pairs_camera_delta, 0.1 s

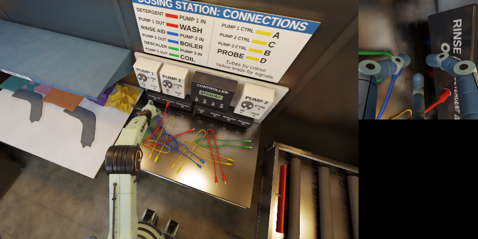R -176 -80 1134, 8 -31 95, 78 -58 -25, 28, tips 0 -22 147, 19 11 147, -19 11 147. Base. Camera 1909, -2 -48 -88

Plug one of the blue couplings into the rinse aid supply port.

position x=+3 y=+9 z=+1 rotation rx=-1.0 ry=-6.9 rz=-5.3 grip=+1 thumb thumb_x=+0 thumb_y=+0 thumb_z=+0 index index_x=+0 index_y=+0 index_z=+0 middle middle_x=+0 middle_y=+0 middle_z=+0 | base forward=+0 left=+0 turn_left=+0.0
